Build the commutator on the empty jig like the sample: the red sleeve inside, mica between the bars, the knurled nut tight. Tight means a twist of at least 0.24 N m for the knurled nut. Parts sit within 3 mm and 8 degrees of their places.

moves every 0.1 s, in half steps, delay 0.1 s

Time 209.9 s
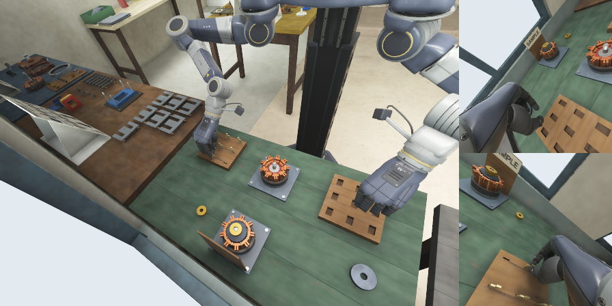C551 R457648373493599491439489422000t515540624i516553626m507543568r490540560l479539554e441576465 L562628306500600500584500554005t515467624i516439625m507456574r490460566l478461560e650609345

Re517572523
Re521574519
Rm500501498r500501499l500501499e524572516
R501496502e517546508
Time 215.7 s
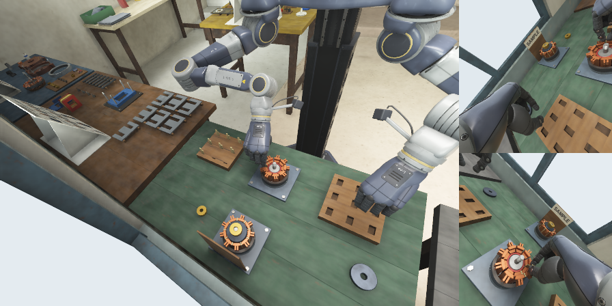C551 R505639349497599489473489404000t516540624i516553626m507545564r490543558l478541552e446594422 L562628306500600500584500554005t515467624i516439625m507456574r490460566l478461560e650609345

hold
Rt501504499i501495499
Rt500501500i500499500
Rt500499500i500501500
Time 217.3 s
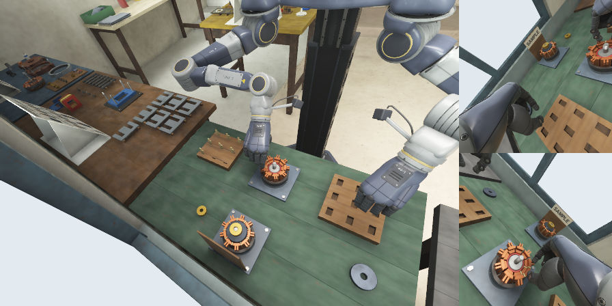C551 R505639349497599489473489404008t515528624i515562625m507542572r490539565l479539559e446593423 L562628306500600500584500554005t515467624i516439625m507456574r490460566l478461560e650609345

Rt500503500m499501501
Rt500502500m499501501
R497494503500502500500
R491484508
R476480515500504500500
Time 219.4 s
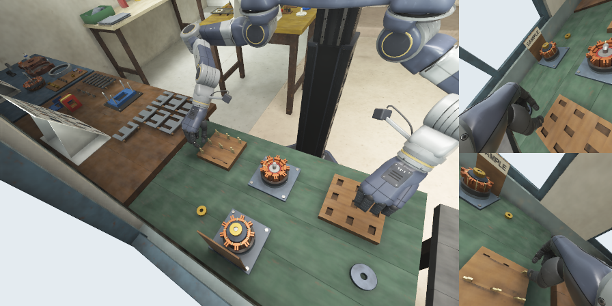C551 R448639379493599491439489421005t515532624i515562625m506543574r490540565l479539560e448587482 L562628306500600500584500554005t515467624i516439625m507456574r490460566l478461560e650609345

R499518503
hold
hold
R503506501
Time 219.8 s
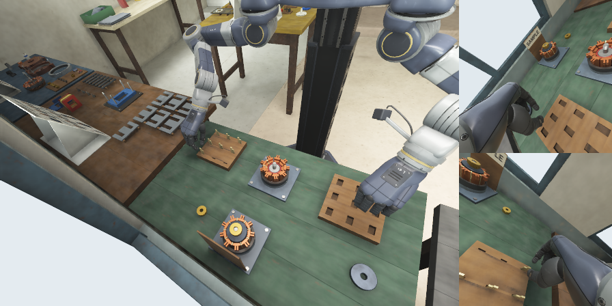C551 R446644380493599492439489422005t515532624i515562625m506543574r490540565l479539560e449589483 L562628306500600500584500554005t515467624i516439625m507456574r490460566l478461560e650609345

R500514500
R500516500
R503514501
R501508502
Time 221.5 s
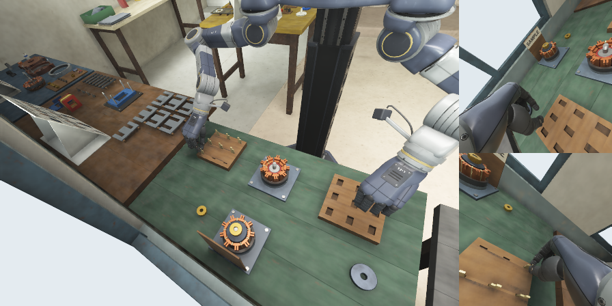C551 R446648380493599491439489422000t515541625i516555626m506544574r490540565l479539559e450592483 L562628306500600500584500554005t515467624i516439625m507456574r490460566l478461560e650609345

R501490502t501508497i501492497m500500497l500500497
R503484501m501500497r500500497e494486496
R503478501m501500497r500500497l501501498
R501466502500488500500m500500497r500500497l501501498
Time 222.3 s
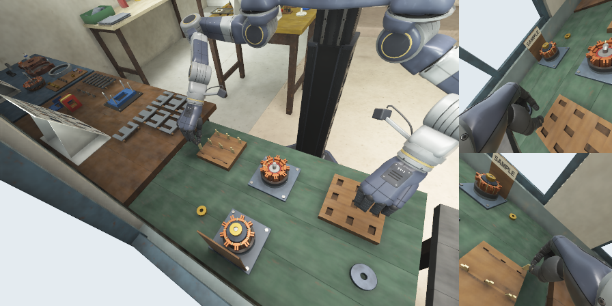C551 R446636380495599491454489412000t515542624i516554625m506544566r490541559l479540554e449580486 L562628306500600500584500554005t515467624i516439625m507456574r490460566l478461560e650609344

R533476480498472501500m500501499r500501499l500501499
R545486474499474498500e487482475
R551492472499478498500
R554496468500480500500
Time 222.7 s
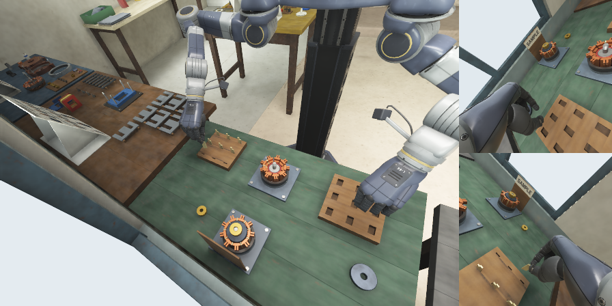C551 R454632375497599489474489404000t515542624i516554625m507545565r490542558l478541553e448572483 L562628306500600500584500554005t515467624i516439625m507456574r490460566l478461560e650609344

R556496468500480500500
R556496468500480500500e480498454
R557496469500480500500
R555496470500482500500
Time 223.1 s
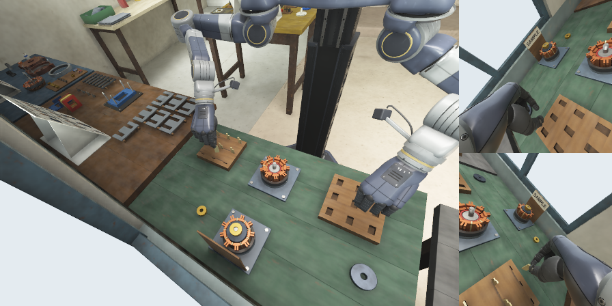C551 R466631367498599489489489401000t515542624i516554625m507545565r490542558l478541553e444572474 L562628306500600500584500554005t515467624i516439625m507456574r490460566l478461560e650609345

R554496468499482498500e486500447
R553494466499480498500
R554494468500480500500
R553494471498480501500
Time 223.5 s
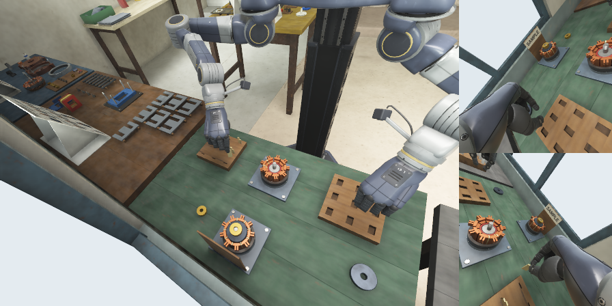C551 R478630360501599489504489401000t515542624i516554625m507545565r490542558l478541553e441572463 L562628306500600500584500554005t515467624i516439625m507456574r490460566l478461560e650609345

R555496470498480501500e494498444
R555496470500480500500
R555498470500480500500
R554498468499482498500
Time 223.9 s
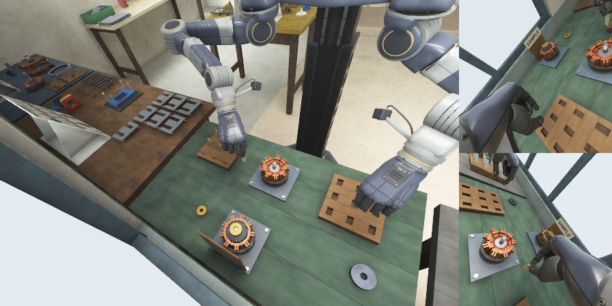C551 R490629353502599489519489402000t515542624i516554625m507545565r490542558l478541553e439571450 L562628306500600500584500554005t515467624i516439625m507456574r490460566l478461560e650608345

R554496468499482498500
R552496469498480501500e507496440
R550496474498480501500
R538502482500486500500
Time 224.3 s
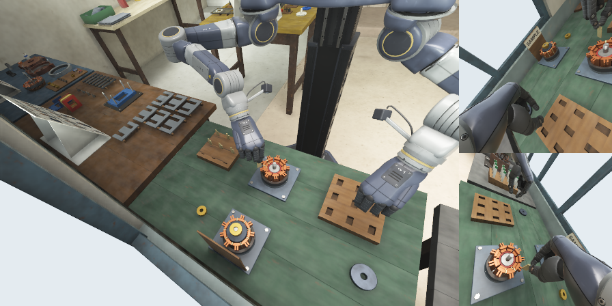C551 R502629346503599489534489407000t515542624i516554625m507545565r490542558l478541553e440572437 L562628306500600500584500554005t515467624i516439625m507456574r490460566l478461560e650609345

R526506489500492500500
R512506497
hold
hold
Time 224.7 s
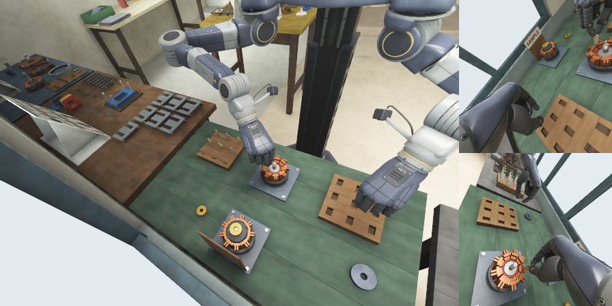C551 R506630343504599490539489408000t515542624i516554625m507545565r490542558l478541553e441573430 L562628306500600500584500554005t515467624i516439625m507456574r490460566l478461560e650609345

hold
hold
R499502503502498499500
R497506503
R497504503503498501500
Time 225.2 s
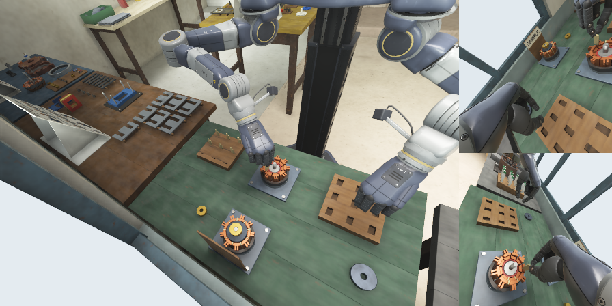C551 R506630343504599490539490409000t515542624i516554625m507545565r490542558l478541553e441573430 L562628306500600500584500554005t515467624i516439625m507456574r490460566l478461560e650609345

R499502503
R501500502500500500500
hold
hold
hold
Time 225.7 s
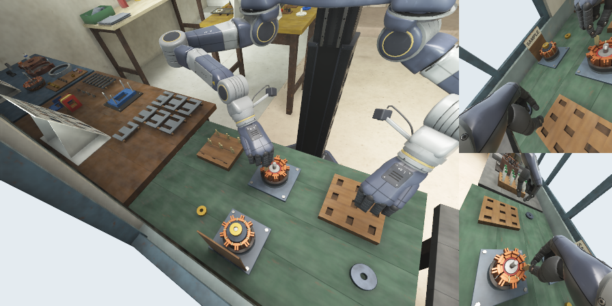C551 R506631343504600492540491409000t515542624i516554625m507545565r490542558l478541553e441573430 L562628306500600500584500554005t515467624i516439625m507456574r490460566l478461560e650609345

R499500503
R499504503
R499508503
R502510504
R502510504
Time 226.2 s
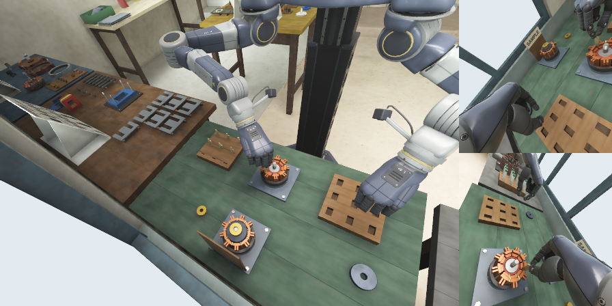C551 R506633344504600492540491409000t515542624i516554625m507545565r490542558l478541553e441574430 L562628306500600500584500554005t515467624i516439625m507456574r490460566l478461560e650609345

R501508502
R501504502
hold
hold
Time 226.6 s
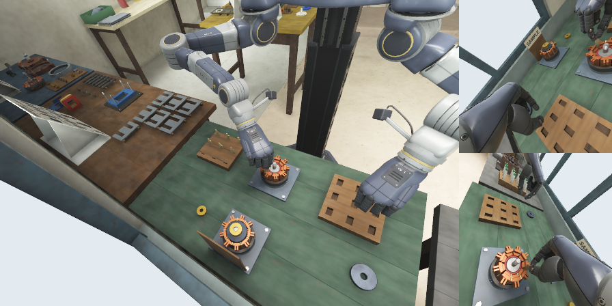C551 R506634344504600492540491409000t515542624i516554625m507545565r490542558l478541553e441575430 L562628306500600500584500554005t515467624i516439625m507456574r490460566l478461560e650609345

hold
R501502502
R501506502
R501510502
R501510502500502500500
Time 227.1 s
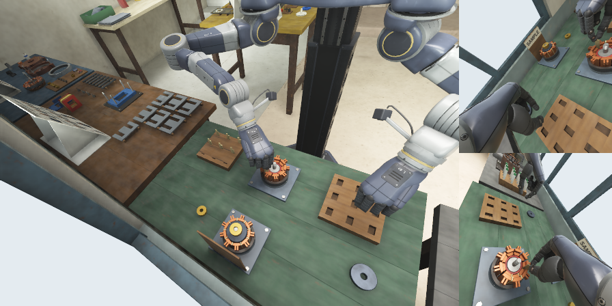C551 R506635344504600492540491409000t515542624i516554625m507545565r490542558l478541553e441576430 L562628306500600500584500554005t515467624i516439625m507456574r490460566l478461560e650609345

R501510502e500498496
R501508502
R501508502t500507498r500501499
R498508501
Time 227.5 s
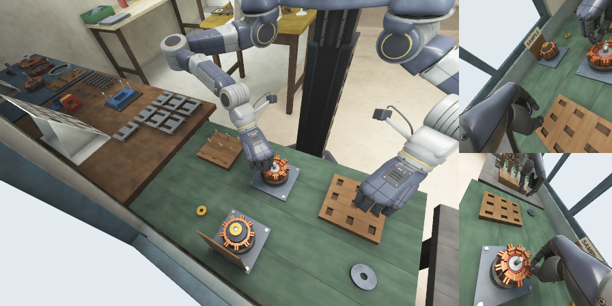C551 R506638344504600492539491408000t515542624i516554625m507545565r490542558l478541553e442576430 L562628306500600500584500554005t515467624i516439625m507456574r490460566l478461560e650609344

R499506503501500502500
hold
R501500502500500500500
hold
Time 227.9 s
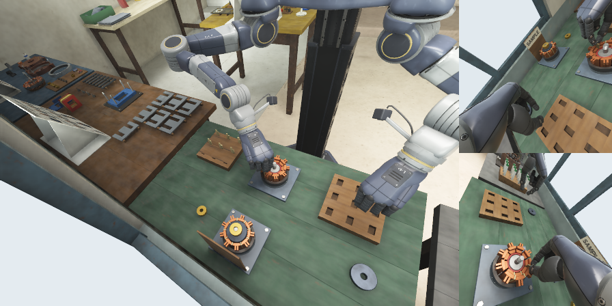C551 R506639344503600492539491408000t514542625i516554625m507545565r490542557l479541553e442577429 L562628306500600500584500554005t515467624i516439625m507456574r490460566l478461560e650609344

hold
Ri501493498
Rt500503499i500497499
R501498502t500499500i500501500
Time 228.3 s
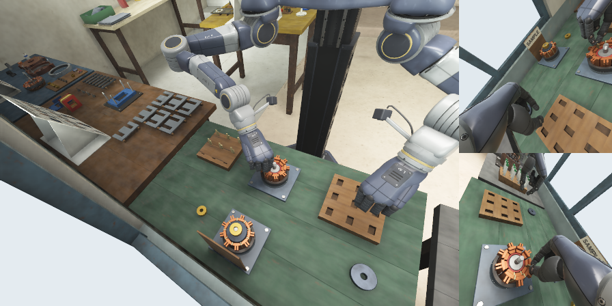C551 R506639344504600492539491408000t514542625i516554625m507545565r490542557l479541553e442577429 L562628306500600500584500554005t515467624i516439625m507456574r490460566l478461560e650609344

Rt500498500i500502500
Rt500497500i500503500
Rt500496500i499504500
Rt500493500i499505500m500499503r500500502l500500502
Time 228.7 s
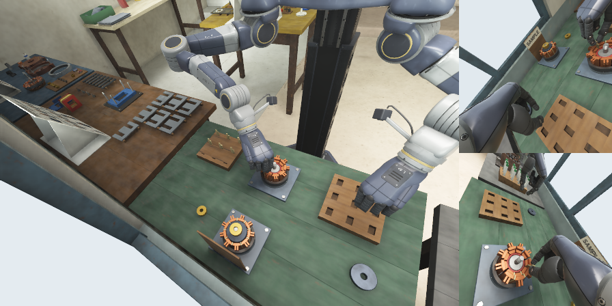C551 R506639344504600492539491408000t514539625i516557625m507545565r490542557l479541553e442577429 L562628306500600500584500554005t515467624i516439625m507456574r490460566l478461560e650609344

Rm500498504l500499502
Rm500500503r500498506l501497503
Rm500500502l501498503
Rm500500502r500500503l501499503
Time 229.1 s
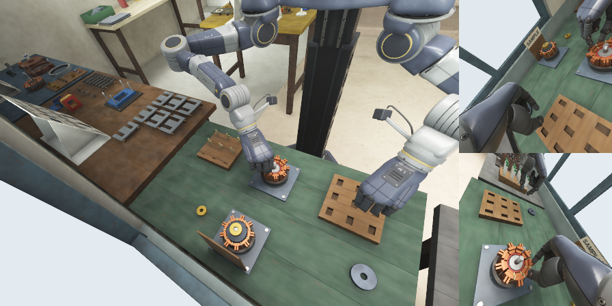C551 R506639344504600492539491408005t514533625i515561625m507544569r490541562l479539555e442577429 L562628306500600500584500554005t515467624i516439625m507456574r490460566l478461560e650609344

R501498502t501500500r500500502l500500502
R502496504m500500502r500500502l500500502
Rm500500502
Rm499500502r500500502
R501498502m499500502l500501501
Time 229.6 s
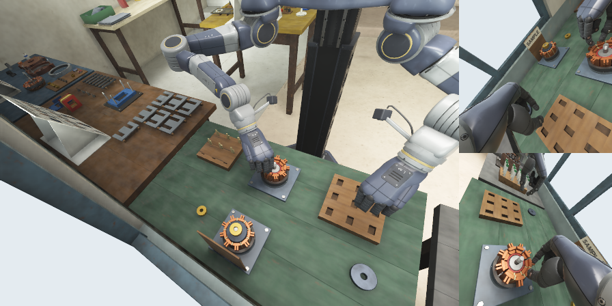C551 R506638344504600492539491408005t515533625i515561625m507543572r490541565l479538559e442577429 L562628306500600500584500554005t515467624i516439625m507456574r490460566l478461560e650609344

Rm500500502
Rm500500502
R496490506500502500500
R489480511500506500500
R474484526500516500500
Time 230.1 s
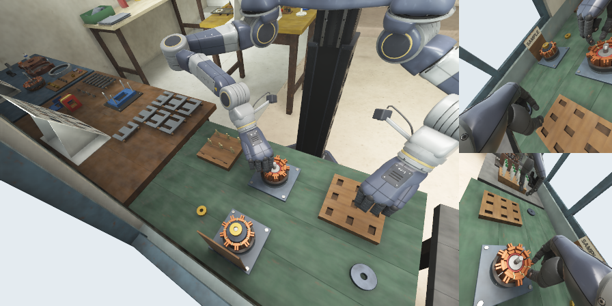C551 R505637344504600492538491408005t515533625i515561625m506543574r490541566l479539560e441576430 L562628306500600500584500554005t515467624i516439625m507456574r490460566l478461560e650609344

R453496544498528501500
R445504554498532501500
R444506557500534500500e494510577 Le500500500
R443504555500534500500
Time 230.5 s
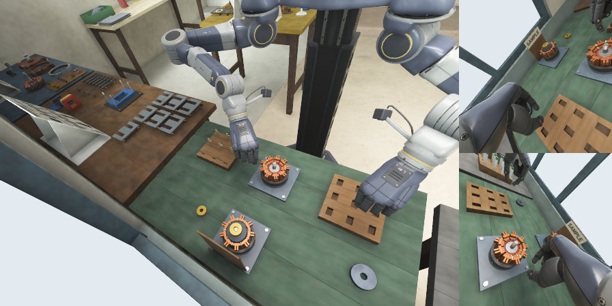C551 R495636354502600491518491402005t515533625i515561625m506543574r490541566l479539560e439577442 L562628306500600500584500554005t515467624i516439625m507456574r490460566l478461560e650609344

R444502552500532500500
R445500554500532500500
R445500554500534500500e512504573
R447500553500534500500
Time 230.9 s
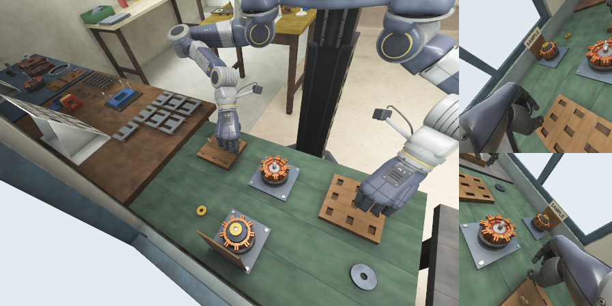C551 R482637365500599490492490401005t515533625i515561625m506543574r490541566l479539560e440579460 L562628306500600500584500554005t515467624i516439625m507456574r490460566l478461560e650609345

R446500551501532502500
R445500550501532502500
R446502551501534502500e524504561
R445502554498534501500
